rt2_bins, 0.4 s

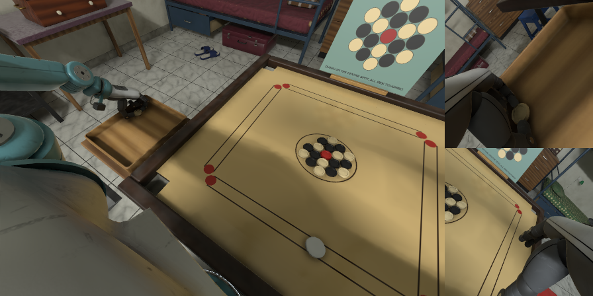R 526 -212 870, 0 0 -100, 100 0 0, 96, tips 15 -12 123, 21 106 124, 4 106 125. L 385 629 663, 0 0 -100, -100 1 0, 15, tips 17 -26 106, 17 -66 108, 6 -45 65. Camera 221 49 1144, 44 40 -81, 67 -74 0

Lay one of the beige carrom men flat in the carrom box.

0 128 128 128 128 128 128 0 128 128 128 128 128 128 128 128 128 128 128 126 128 128 128 227 128 128 128 128 128 128 128 128 128
